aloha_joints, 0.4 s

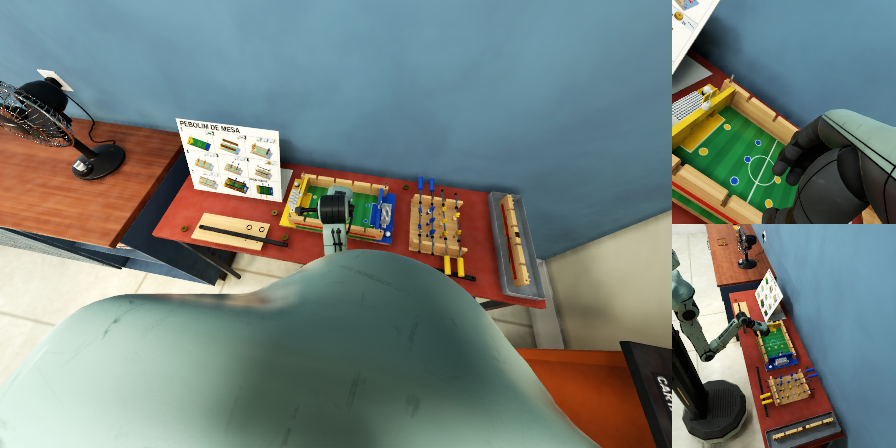R joints -24 -3 133 -8 -93 12, 477 168 160, 1 2 -100, 99 15 1, 36, tips 19 28 148, 31 84 150, 8 84 150, -13 48 79. Torso joints 710. Base. Head 20 62. Camera 90 22 851, 44 16 -88, 34 -94 0
[-0.422, -0.047, 2.321, -0.145, -1.631, 0.218, 0.32, 0.019, 0.028, 0.148, 0.031, 0.084, 0.150, 0.008, 0.084, 0.150, -0.013, 0.048, 0.079, 0.710, 0.000, 0.000, 0.000, 0.350, 1.083]

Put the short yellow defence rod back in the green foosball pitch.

[-0.422, -0.055, 2.312, -0.145, -1.614, 0.221, 0.32, 0.020, 0.028, 0.148, 0.031, 0.084, 0.150, 0.008, 0.084, 0.149, -0.013, 0.049, 0.079, 0.752, 0.000, 0.000, 0.000, 0.350, 1.083]
